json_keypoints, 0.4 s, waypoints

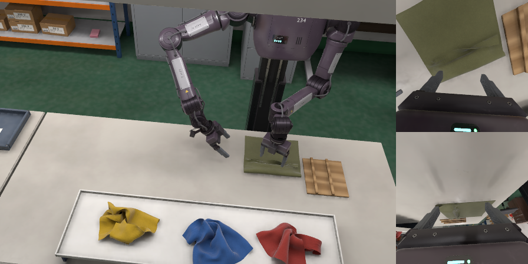R 372 -215 861, 0 67 -75, -100 -1 0, 110. L 450 -13 887, 0 1 -100, 48 88 1, 91. Base. Camera 1524 -283 2130, -69 -4 -72, -9 100 3
{"right": {"points": [372.5, -294.6, 950.3, 437.1, -214.3, 860.8, 307.1, -215.1, 860.7]}, "left": {"points": [450.0, -13.6, 1006.7, 477.4, 35.8, 887.1, 423.5, -61.5, 886.2]}, "base": [0.0, 0.0, 0.000]}

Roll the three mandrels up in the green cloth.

{"right": {"points": [372.5, -294.5, 950.4, 437.1, -214.2, 861.0, 307.1, -215.0, 860.8]}, "left": {"points": [450.2, -12.5, 1006.6, 476.4, 34.7, 886.8, 424.5, -59.2, 886.4]}, "base": [0.1, 0.0, 0.000]}
